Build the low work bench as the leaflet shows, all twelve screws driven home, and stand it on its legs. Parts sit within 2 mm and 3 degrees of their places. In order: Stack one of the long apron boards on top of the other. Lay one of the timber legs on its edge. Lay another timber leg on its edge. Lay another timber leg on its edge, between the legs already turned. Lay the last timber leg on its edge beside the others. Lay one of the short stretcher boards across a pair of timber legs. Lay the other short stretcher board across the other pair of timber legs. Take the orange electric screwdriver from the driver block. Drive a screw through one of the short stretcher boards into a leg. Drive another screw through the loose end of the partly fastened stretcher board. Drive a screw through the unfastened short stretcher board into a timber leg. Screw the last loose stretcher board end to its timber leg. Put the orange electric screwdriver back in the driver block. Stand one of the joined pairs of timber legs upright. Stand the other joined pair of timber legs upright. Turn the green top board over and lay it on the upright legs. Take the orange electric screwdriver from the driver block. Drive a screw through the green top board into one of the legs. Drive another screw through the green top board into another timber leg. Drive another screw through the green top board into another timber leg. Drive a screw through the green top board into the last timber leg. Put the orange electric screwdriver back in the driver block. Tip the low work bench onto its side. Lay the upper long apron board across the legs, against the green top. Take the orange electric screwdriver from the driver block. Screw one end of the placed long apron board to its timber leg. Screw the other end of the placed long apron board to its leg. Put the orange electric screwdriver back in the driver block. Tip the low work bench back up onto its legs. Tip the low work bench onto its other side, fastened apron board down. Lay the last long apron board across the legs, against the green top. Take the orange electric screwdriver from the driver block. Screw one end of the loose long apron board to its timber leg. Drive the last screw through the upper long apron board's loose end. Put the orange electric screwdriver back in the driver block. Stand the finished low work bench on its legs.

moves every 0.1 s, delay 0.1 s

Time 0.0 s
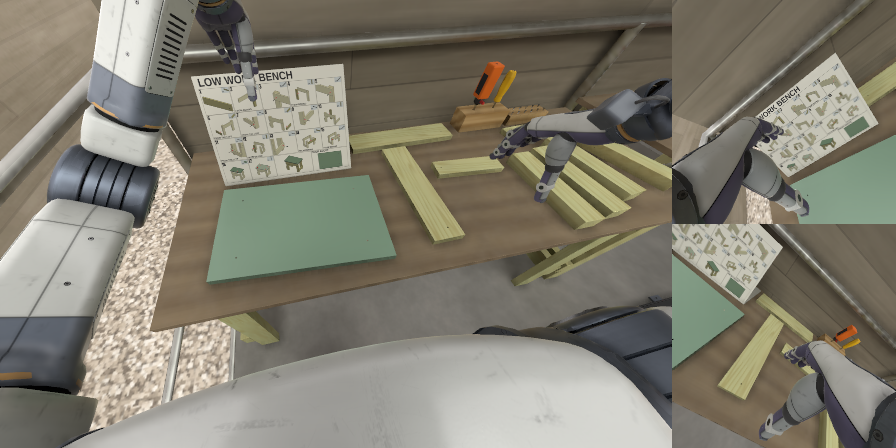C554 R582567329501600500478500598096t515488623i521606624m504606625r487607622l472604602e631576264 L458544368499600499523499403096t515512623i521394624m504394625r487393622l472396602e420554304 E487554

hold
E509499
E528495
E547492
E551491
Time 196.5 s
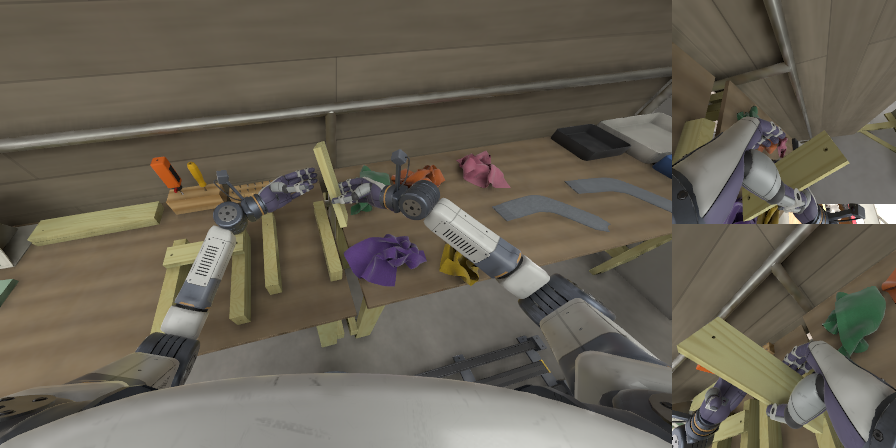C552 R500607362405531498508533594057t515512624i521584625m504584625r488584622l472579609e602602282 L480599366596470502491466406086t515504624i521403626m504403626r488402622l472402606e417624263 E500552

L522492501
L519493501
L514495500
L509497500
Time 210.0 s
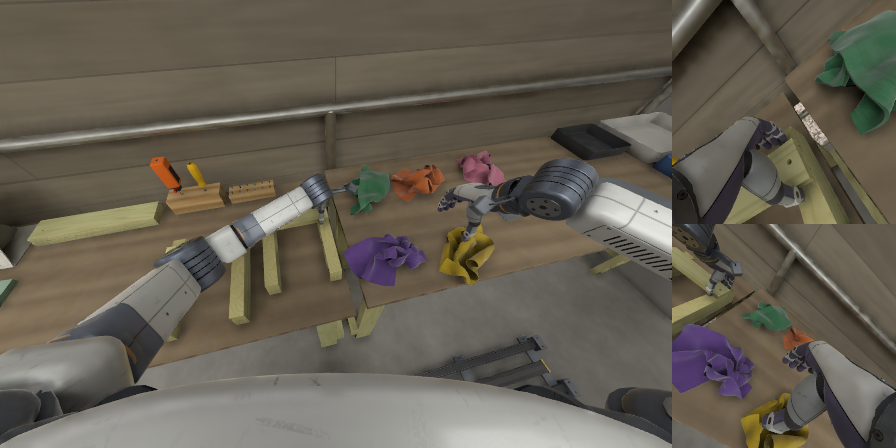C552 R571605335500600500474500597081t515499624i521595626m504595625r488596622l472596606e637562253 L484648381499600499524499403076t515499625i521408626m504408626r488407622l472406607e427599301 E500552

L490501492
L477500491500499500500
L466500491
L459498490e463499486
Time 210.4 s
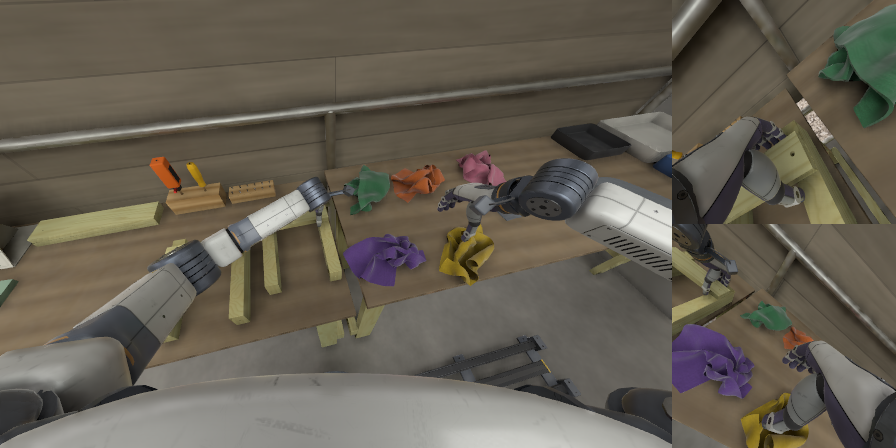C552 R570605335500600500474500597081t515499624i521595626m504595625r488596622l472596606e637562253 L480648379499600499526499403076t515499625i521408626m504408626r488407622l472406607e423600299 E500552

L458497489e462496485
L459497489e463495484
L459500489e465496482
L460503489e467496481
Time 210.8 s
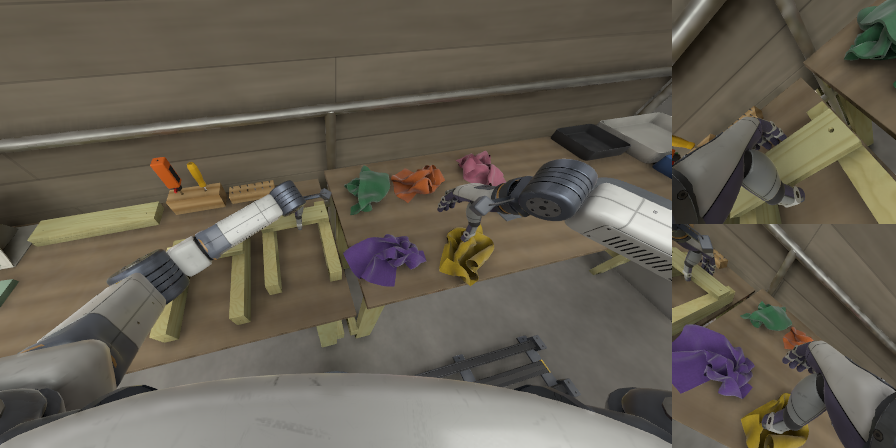C552 R571605335500600500474500597081t515499624i521595626m504595625r488596622l472596606e637562253 L463648374499600499526500403076t515499625i521408626m504408626r488407622l472406607e408600293 E500552

L461503490
L469502492
L478500496
L489500498
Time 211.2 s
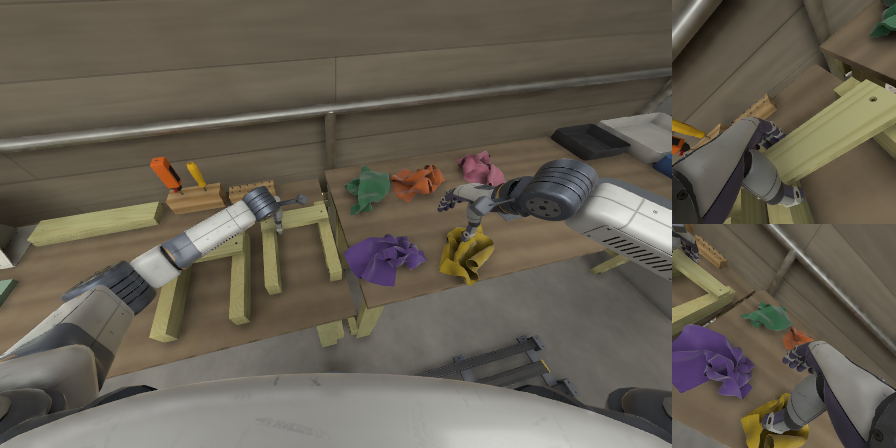C552 R571605335500600500474500597081t515499624i521595626m504595625r488596622l472596606e637562253 L449649370499600499526499403076t515499625i521408626m504408626r488407622l472406607e396598286 E500552

hold
hold
hold
L499500502
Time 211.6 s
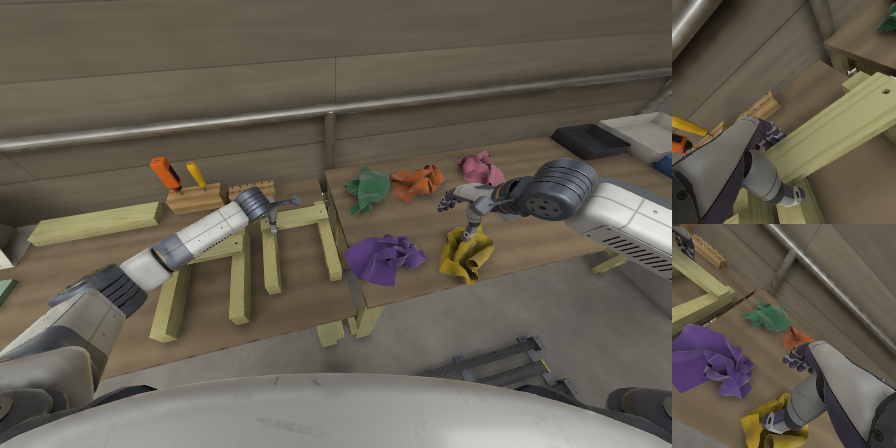C552 R571605335500600500474500597081t515499624i521595626m504595625r488596622l472596606e637562253 L445648370499600499526499403076t515499625i521408626m504408626r488407622l472406607e394598284 E500552

L499500504
L498500505
L499499504
L499499503
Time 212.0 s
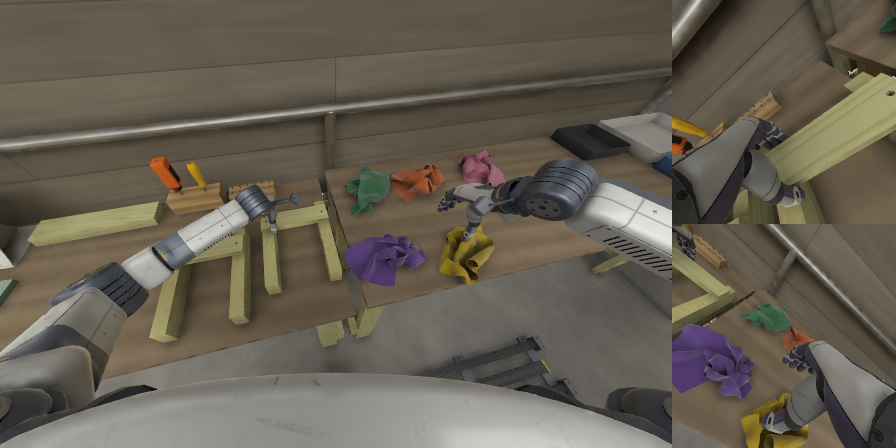C552 R571605335500600500474500597081t515499624i521595626m504595625r488596622l472596606e637562253 L445648371499600499526499403076t515499625i521408626m504408626r488407622l472406607e395597285 E500552

hold
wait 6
L500501500
hold
hold
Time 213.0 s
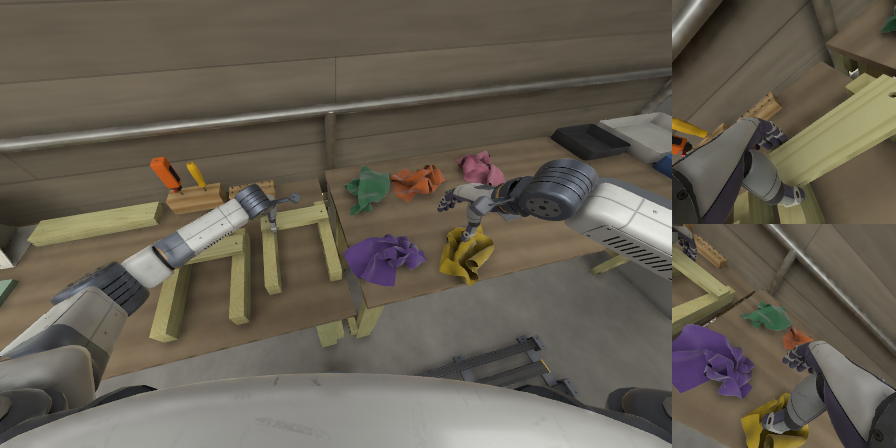C552 R571605335500600500474500597081t515499624i521595626m504595625r488596622l472596606e637562253 L445648372499600499526499403076t515499625i521408626m504408626r488407622l472406607e395597285 E500552

hold
hold
hold
hold
hold
L500500501
L500500502
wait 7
L502500499
L504500497t501500500
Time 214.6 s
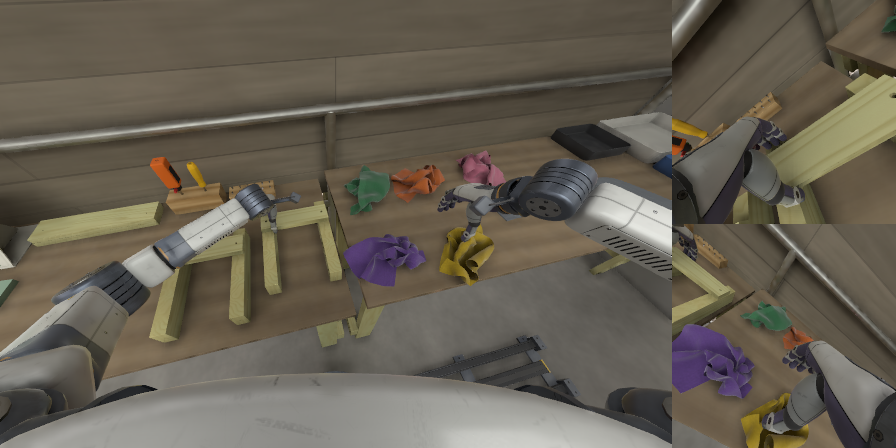C552 R571605335500600500474500597081t515499624i521595626m504595625r488596622l472596606e637562253 L445648372499600499526499403076t515499625i521408626m504408626r488407622l472406607e395597285 E500552

L510500496
L516500497
L526500502500501500500
L533501507
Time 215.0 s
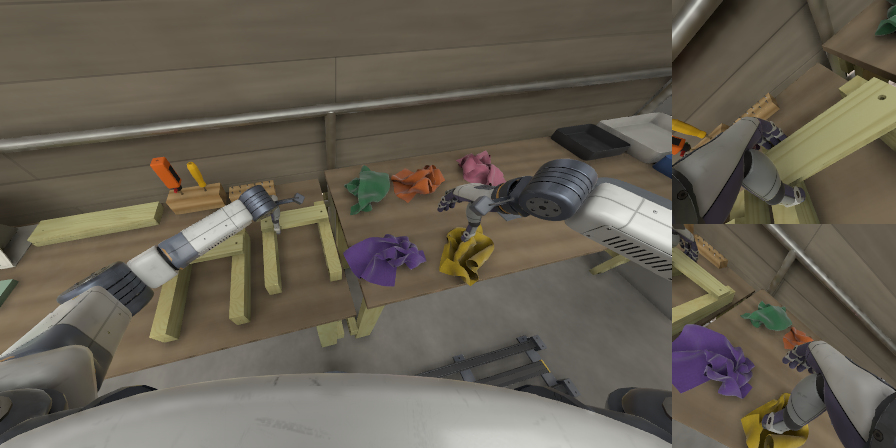C552 R571605335500600500474500597081t515499624i521595626m504595625r488596622l472596606e637562253 L448648371499600499526499403076t516499625i521408626m504408626r488407622l472406607e397598286 E500552

L537501509t499500500e527503518
L538501510
L538499511
L539499511
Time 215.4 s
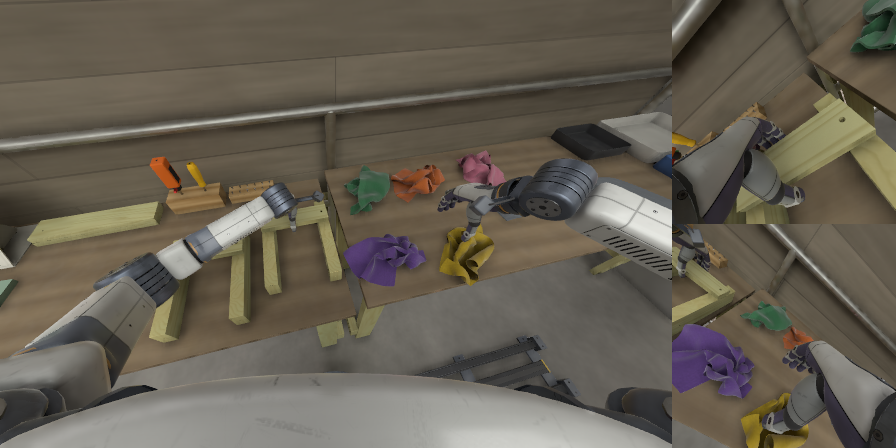C552 R571605335500600500474500597081t515499624i521595626m504595625r488596622l472596606e637562253 L460649374499600499525499403076t515499625i521408626m504408626r488407622l472406607e407600292 E500552

L540499510
L538499509
L531499507
L522500505
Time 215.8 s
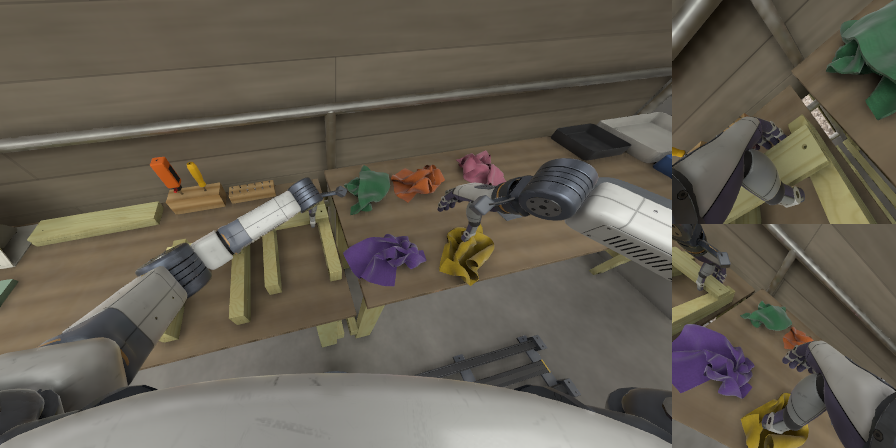C552 R570605335500600500474500597081t515499624i521595626m504595625r488596622l472596606e637562253 L478648378499600499525499403076t515499625i521408626m504408626r488407622l472406607e421600298 E500552

L511500503
hold
hold
hold
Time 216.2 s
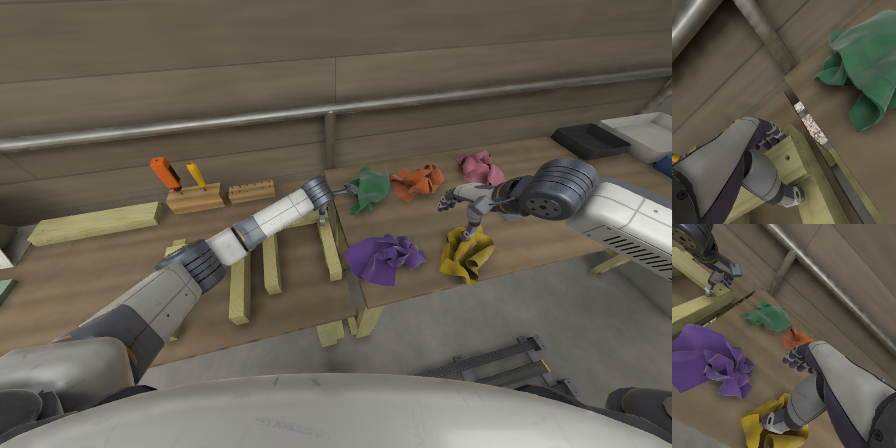C552 R570605335500600500474500597081t515499624i521595626m504595625r488596622l472596606e637562253 L484648380499600499525499403076t515499625i521408626m504408626r488407622l472406607e427600300 E500552

L499497500t500503500i500497500m500497500r500497500l500498499e497496502
L500492500
L499485500
L500479499
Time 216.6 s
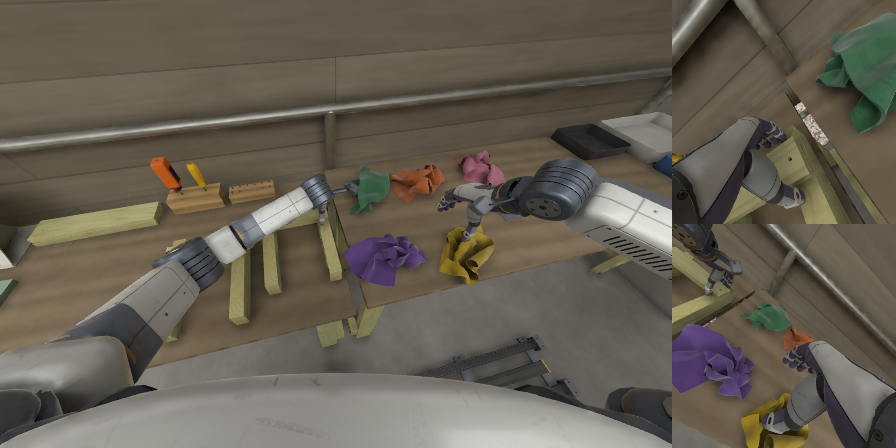C552 R570605335500600500474500597081t515499624i521595626m504595625r488596622l472596606e637562253 L484647380499600499525500403080t515501625i521406626m504405626r488405622l472406607e426599301 E500552

L500470499
L500464499
L499463500
L499466501
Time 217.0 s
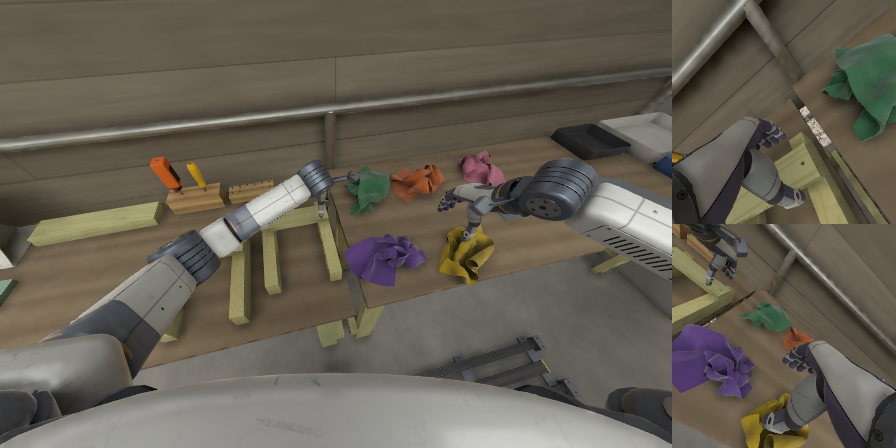C552 R571605335500600500474500597081t515499624i521595626m504595625r488596622l472596606e637562253 L484634379499600499525500403082t515502625i521405626m504405626r488405622l472406607e425596303 E500552

L499475501
L500484501e498491505
L500492501
hold
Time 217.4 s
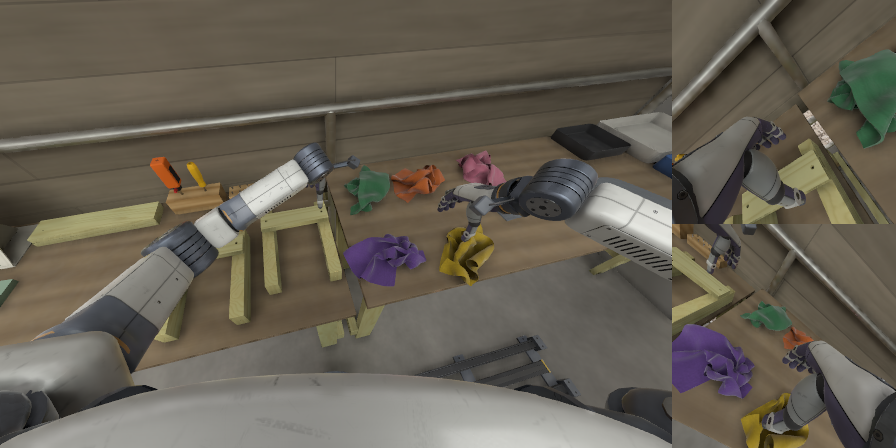C552 R571605335500600500474500597081t515499624i521595626m504595625r488596622l472596606e637562253 L483624380499600499525500403082t515502625i521405626m504405626r488405622l472406607e424592305 E500552

hold
L500500500
hold
B500502503
B498508511
B496517522
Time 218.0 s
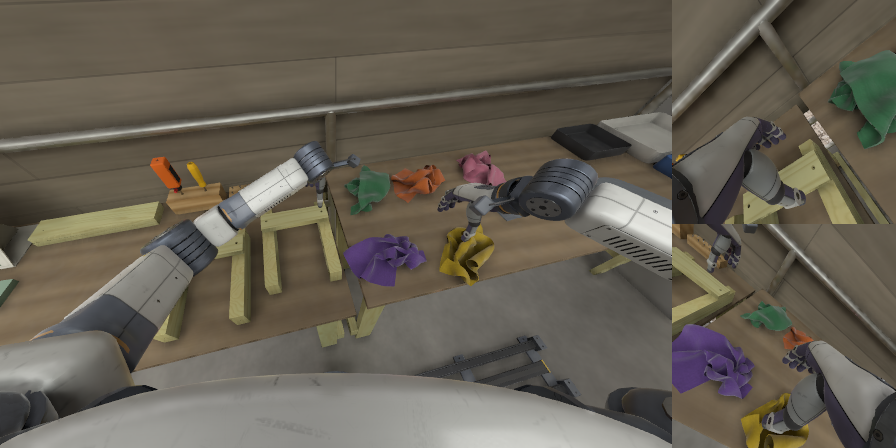C552 R570605335500600500474500597081t515499624i521595626m504595625r488596622l472596606e637562253 L483624380499600499525499403082t515502625i521405626m504405626r488405622l472406607e424591306 E500552

B494528534
B492537545
B492545554
B493552562
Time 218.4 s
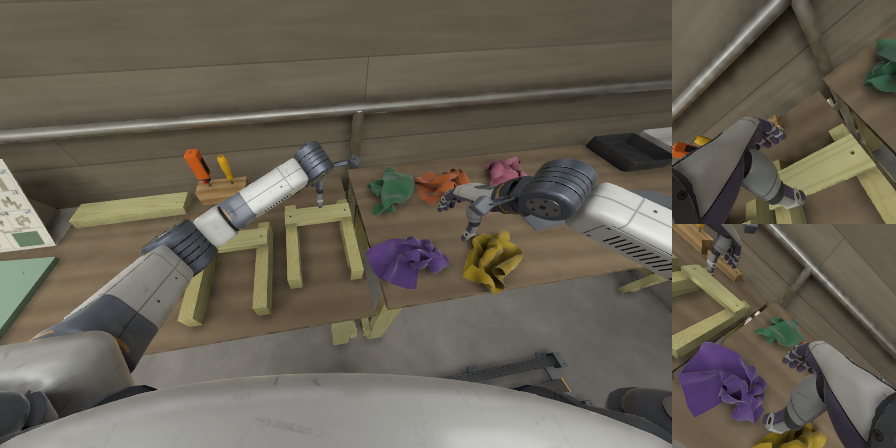C552 R570605335500600500474500597081t515499624i521595626m504595625r488596622l472596606e636562253 L483624380498600499525499403082t515502625i521405626m504405626r488405622l472406607e423591305 E500552

B494558569
B497564575
B501567578
B505568578
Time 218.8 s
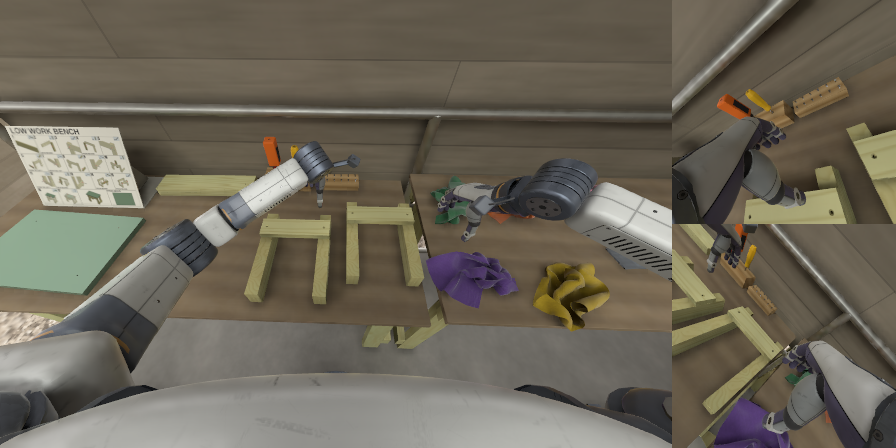C552 R570605335500600500474500597081t515499624i521595626m504595625r488596622l472596606e636562254 L483624380498600499525500403082t515502625i521405626m504405626r488405622l472406607e423592306 E500552

L500500500 B508567578
B512565577
B515559572
B516553566
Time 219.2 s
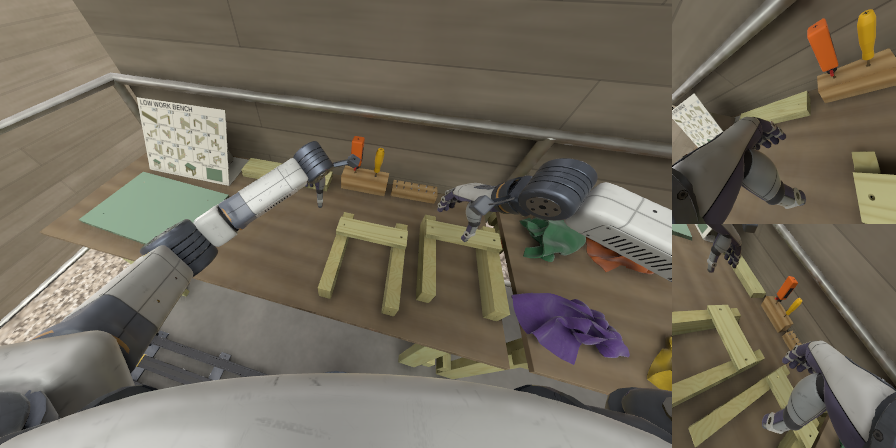C552 R571605335500600500474500597081t515499624i521595626m504595625r488596622l472596606e638562253 L484624380499600499525499403082t515502625i521405626m504405626r488405622l472406607e424592305 E500552

B517545558
B516537549
B513529540
B511521529
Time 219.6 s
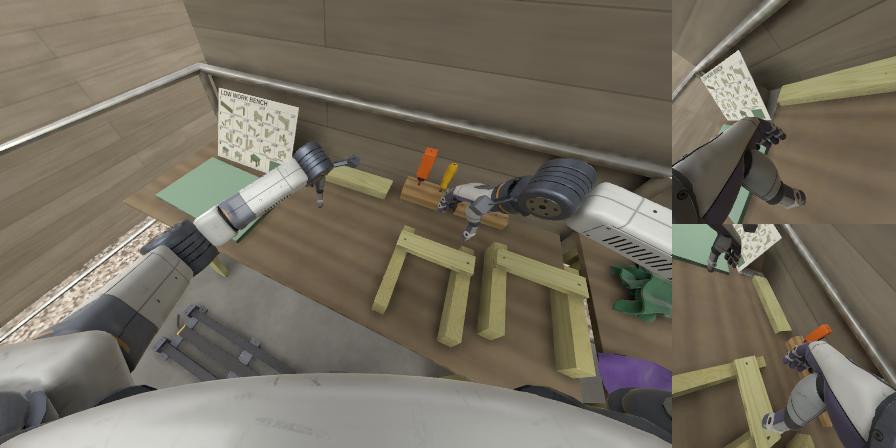C552 R571605335501600500474500597081t515499624i521595626m504595625r488596622l472596606e636562256 L484624380499600499525499403082t515502625i521405626m504405626r488405622l472406607e422591305 E500552

B507512518
hold
hold
hold
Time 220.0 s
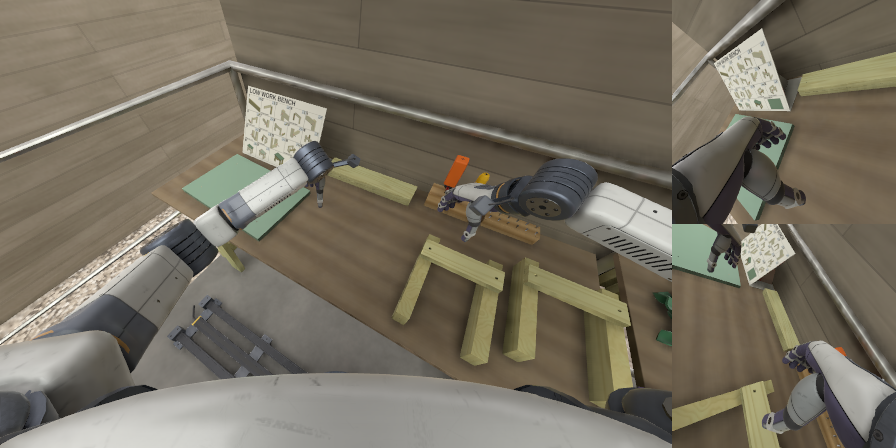C552 R571605335501600500474500597081t515499624i521595626m504595625r488596622l472596606e638562253 L484625380499600499525499403082t515502625i521405626m504405626r488405622l472406607e425591305 E500552

hold
hold
hold
Rt500499500i501501500 L500500500
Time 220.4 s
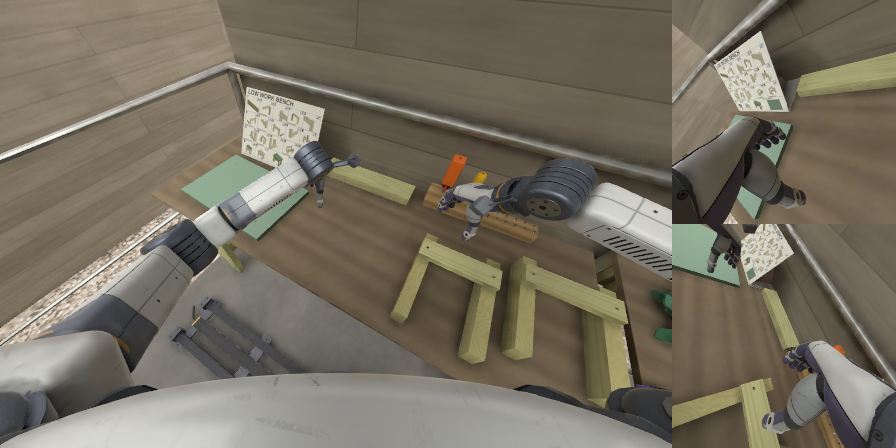C552 R571605335500600500474500597081t515499624i521595626m504595625r488596622l472596606e637562253 L483624380499600499525499403082t515502625i521405626m504405626r488405622l472406607e424591305 E500552

Rt500497500i501504500m501503500r500491500l500497501
Rt500493500i502508499m502506500r500465489l502475503
Rt500491499i502509499m502509500r501449466l506449488
Rt500493499i502506499m502508500r502459452l507449461
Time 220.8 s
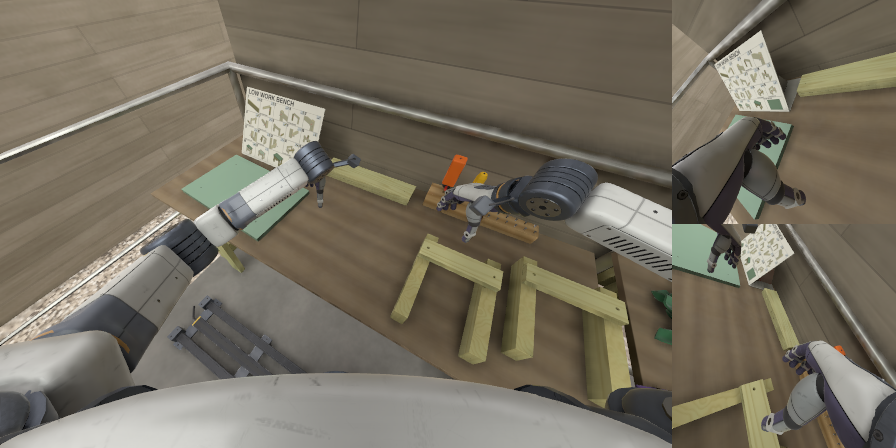C552 R570605335500600500474500597089t515495624i522600625m505598625r488581620l473587609e637562253 L483624380499600499525499403082t515502625i521405626m504405626r488405622l472406607e424591306 E500552

Rr502482459l504472455
Rr501496483l500495468
Rl500502487
Rt500502501i500498501m500498500r500500496
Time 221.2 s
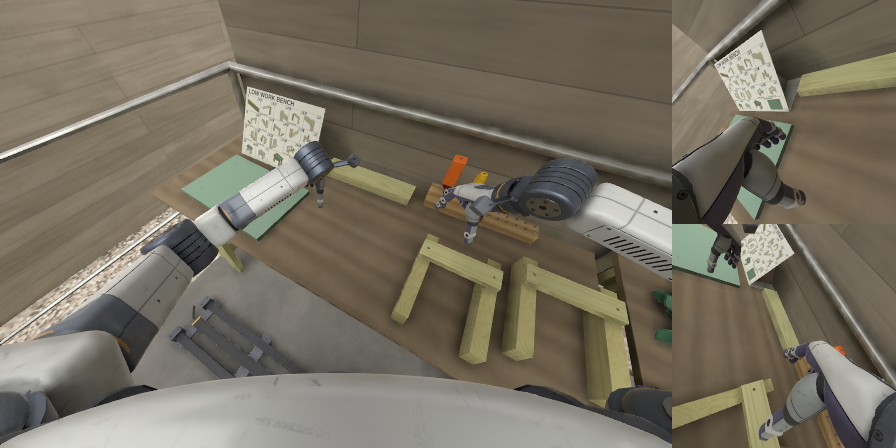C552 R571605335500600500474500597096t515488623i524606624m507606626r490540570l479538564e637562253 L484624380499600499525499403082t515502625i521405626m504405626r488405622l472406607e424591305 E500552

R502500504500502500500t500512501i500488501m500488500 L497499498500501500500
R504499510500504500500t500511501i500489501 L492498494500502500500
R508498521500507501500t500508501i500490500m500489500 L484496488500504500500
R513498531500511501500t500505500i500497500m500496500 L477493482500506500500
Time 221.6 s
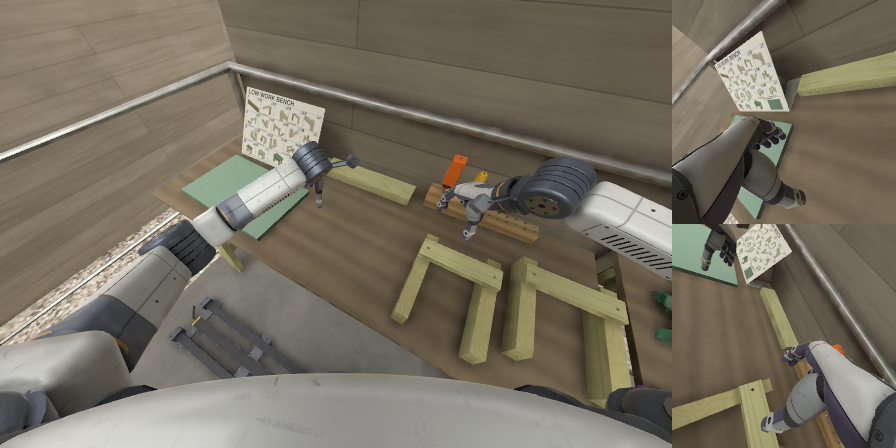C552 R571605337500600500476500597083t515498624i524595626m507596626r490540566l479539560e637563254 L482624379498600499524500403082t515502625i521405626m504405626r488405622l472406607e422592305 E500552

R518499543501515502500t500508501i500498501m500497500l500500499 L469490476500508500500
R521500550501517502500t500499500i500500499 L463488471499509500500
R522500555501519502500t500509500i500495500m500495499 L459487468499510499500
R522499557500520502500t500498499i500501499m500500499 L459488467499510499500e449491471
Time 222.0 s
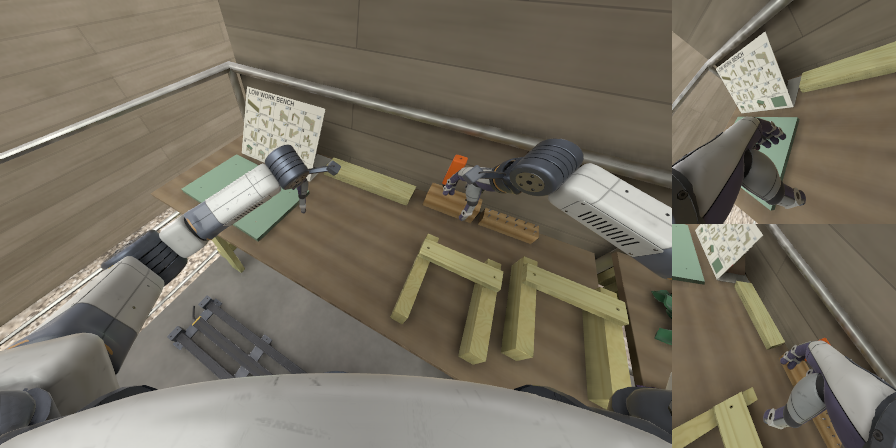C552 R578605353497600501495499600073t515504625i524591626m506591626r490540566l479539559e633569263 L471620370498600500514500401082t515502625i521405626m504405626r488405622l472406607e407592298 E500552

R521498556500520502500t500499499i500501500m500501500 L460488468499510500500
R523498556501520502500i500501500l500500501 L459487469500510500500
R524498556501520501500t500499500 L458487468499510500500
R524496556501519501500e471497540 L459486468499510500500
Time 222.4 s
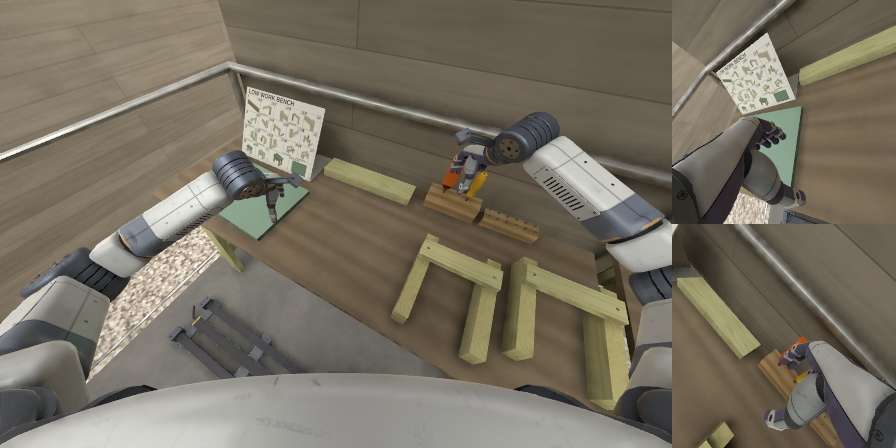C552 R587604376494600502522500597073t515503624i524591625m507591625r490540566l479539559e623574279 L454615357499600500500500400082t515502625i521405626m504405626r488405622l472406607e387588285 E500552

R522496552501518501500 L459487469499510499500
R521497547502516501500 L458488469500510499500
R515499534501512501500 L461489470500509500500
R510499523501509500500 L467488472500508500500
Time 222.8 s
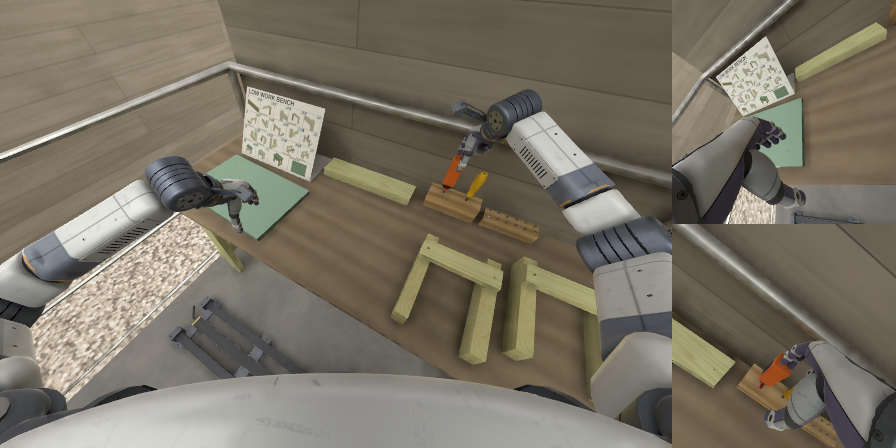C552 R596603397492600504545501589073t515503624i524590625m507591625r490540566l478539560e611573294 L438610344499600500486499401082t515502625i521405626m504405626r488405622l472406607e370578267 E500552

R506499512 L475491479499507500500
R503500505501502500500 L482494486499505500500
L490497493
hold
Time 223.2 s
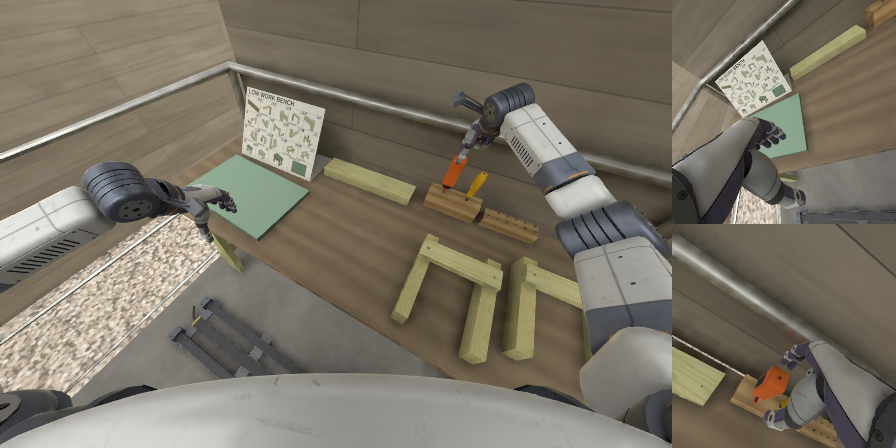C552 R599602404492600505552500585073t515503624i524590625m507591625r490540566l478539560e606571299 L427606335499600499476499403082t515502625i521405626m504405626r488405622l472406607e361565253 E500552

hold
hold
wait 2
R501500499 L501500500
hold
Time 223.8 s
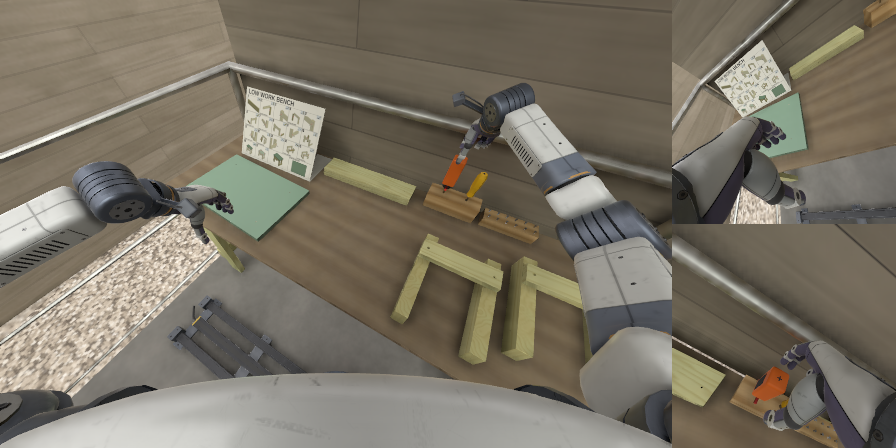C552 R598602404491600505553500585073t515503624i524590625m507591625r490540566l478539560e606571299 L426606334499600499476499403082t515502625i521405626m504405626r488405622l472406607e361564252 E500552

hold
hold
R502503503500501500500
R505507506
R508514511500501500500
